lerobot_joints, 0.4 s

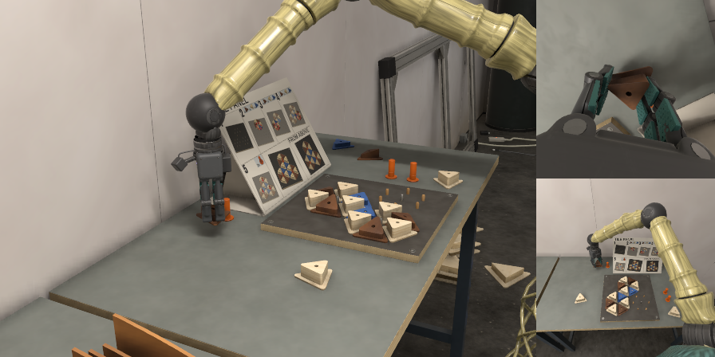R joints 123 31 17 79 -41 -53 24, 858 -434 64, -1 1 -100, -24 -97 -1, 47. Torso joints 663. Base. Camera 1225 821 625, -35 -87 -35, -92 38 -3
{"j1.pos": 123.2, "j2.pos": 31.5, "j3.pos": 17.2, "j4.pos": 78.9, "j5.pos": -40.6, "j6.pos": -52.6, "j7.pos": 24.2, "grip.pos": 42, "t1.pos": 663.4, "forward.pos": 0.0, "left.pos": 0.0, "turn_left.pos": 0.0}

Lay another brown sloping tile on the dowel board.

{"j1.pos": 132.2, "j2.pos": 31.6, "j3.pos": 16.6, "j4.pos": 91.0, "j5.pos": -43.9, "j6.pos": -52.2, "j7.pos": 21.1, "grip.pos": 31, "t1.pos": 662.6, "forward.pos": 0.1, "left.pos": 0.0, "turn_left.pos": 0.0}
